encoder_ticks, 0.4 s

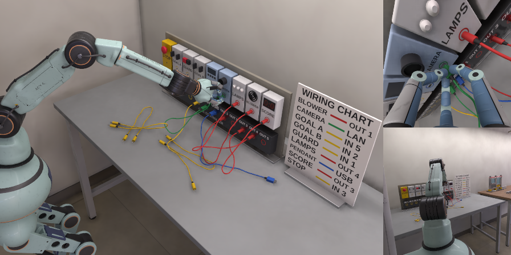R joints 27 38 74 79 30 86, 726 -243 194, 82 10 -56, -56 -8 -83, 8, tips 0 -7 144, 14 5 147, -14 4 147. Torso joints 230. Base. Camera -138 -1333 1044, 45 67 -59, 83 -56 -1
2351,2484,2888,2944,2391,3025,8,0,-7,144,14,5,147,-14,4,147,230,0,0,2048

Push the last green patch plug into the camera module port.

2349,2491,2876,2936,2390,3036,0,0,-4,142,-2,0,139,3,0,138,230,0,0,2048
